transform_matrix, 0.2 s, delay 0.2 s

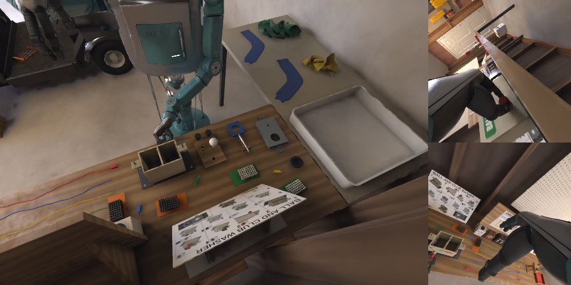R 544 -153 588, 0 0 -100, 100 0 0, 96, tips 15 -12 123, 21 106 124, 4 106 125. L 532 -26 37, 94 31 -17, -31 95 0, 8, tips 15 -30 124, 16 -62 125, 7 -45 63. Base. Camera 1021 149 863, -51 5 -86, 10 100 0
right matrix: -0.001 1.000 -0.002 0.544 1.000 0.001 0.001 -0.153 0.001 -0.002 -1.000 0.588; gripper: 0.096; thumb: 0.015 -0.012 0.123; index: 0.021 0.106 0.124; middle: 0.004 0.106 0.125
left matrix: -0.167 -0.310 0.936 0.532 -0.053 0.951 0.305 -0.026 -0.985 0.001 -0.175 0.037; gripper: 0.008; thumb: 0.015 -0.030 0.124; index: 0.016 -0.062 0.125; middle: 0.007 -0.045 0.063
base: 0.000 0.000 0.000

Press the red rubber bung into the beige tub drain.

right matrix: -0.001 1.000 -0.004 0.546 1.000 0.001 0.001 -0.153 0.001 -0.004 -1.000 0.587
left matrix: -0.165 -0.312 0.936 0.539 -0.052 0.950 0.308 -0.023 -0.985 0.002 -0.173 0.038; gripper: 0.000; thumb: 0.019 -0.061 0.110; index: 0.021 -0.031 0.110; middle: 0.007 -0.045 0.062
